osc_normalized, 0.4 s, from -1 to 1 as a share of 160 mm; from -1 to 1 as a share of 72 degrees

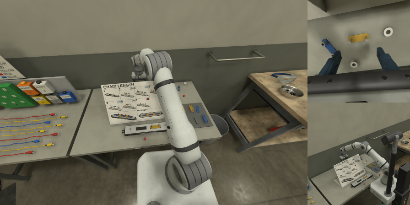R 699 198 985, 0 -1 -100, 3 100 -1, 76. Base. Camera 0 143 1580, 64 -5 -77, -8 -100 0

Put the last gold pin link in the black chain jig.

[-0.002, -0.002, -0.279, 0.001, -0.001, 0.061, -0.38, 0.000, 0.000, 0.000]
